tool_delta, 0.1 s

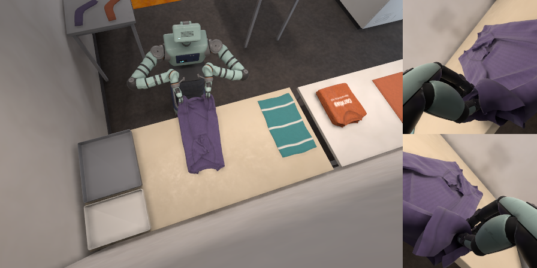R -124 1314 749, 7 97 -23, 29 -24 -93, 0, tips 15 37 103, 18 50 106, 2 48 105. L 82 1313 798, 2 97 -24, -9 24 97, 0, tips 15 -37 102, 19 -50 106, 4 -49 105. Base. Camera 1430, 2 94 34, 100 -3 0

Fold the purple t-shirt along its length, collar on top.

R500497497500500500501t503529483i498475488m502488494 L500503498500500500500t502473484i497523489m501510495 B500500500
